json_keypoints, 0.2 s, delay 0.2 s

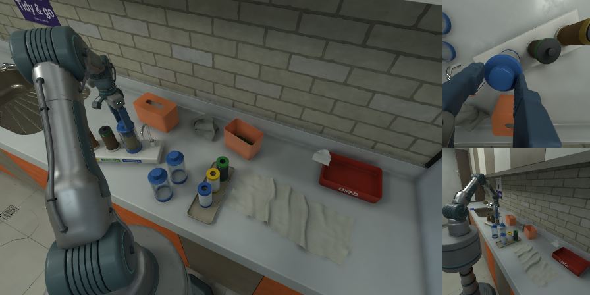R 459 489 207, 0 0 -100, 18 98 0, 56. Base. Camera 49 -263 901, 56 33 -76, 53 -85 1
{"arm": {"points": [458.7, 488.9, 326.7, 451.6, 451.8, 206.7, 465.5, 526.1, 206.7]}, "base": [0.0, 0.0, 0.000]}

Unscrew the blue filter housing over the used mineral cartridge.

{"arm": {"points": [472.4, 481.3, 326.1, 444.6, 456.1, 206.0, 500.6, 506.8, 206.2]}, "base": [0.1, -0.1, 0.000]}
